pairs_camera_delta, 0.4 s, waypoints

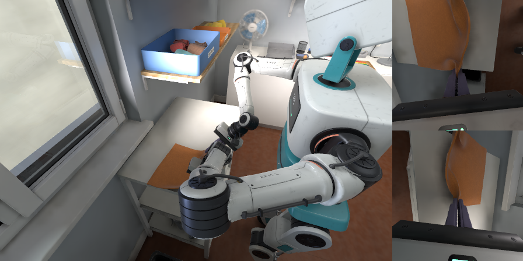R 61 100 933, -58 53 62, -72 -69 -9, 4. L -12 239 799, -34 65 68, 91 40 7, 3. Base. Camera 1545, -2 -75 -66

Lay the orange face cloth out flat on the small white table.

R: position x=+35 y=+24 z=+5 rotation rx=-0.4 ry=+1.5 rz=-1.6 grip=-4 | L: position x=+28 y=+23 z=+6 rotation rx=+0.0 ry=-0.1 rz=+0.2 grip=-3 | base forward=+0 left=+0 turn_left=+0.0
